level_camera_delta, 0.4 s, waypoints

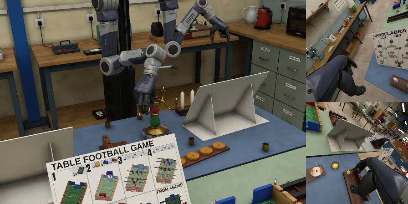R -36 580 1307, -1 100 -3, -44 -3 -90, 45, tips 15 17 124, 24 76 126, 7 76 125, -10 40 66, -22 39 60. L 364 444 1899, 0 100 0, -96 0 29, 43, tips 15 -7 124, 15 -87 126, 6 -44 74, -10 -40 66, -21 -39 60. Base. Camera 811, -1 39 92, 100 3 0

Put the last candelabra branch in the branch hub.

R465540457502551500499t500500500i500500500m500500500r500500499l500500499 L500500500500500500500t500500500i500500500m500500500r500500500l500500500 B500500500
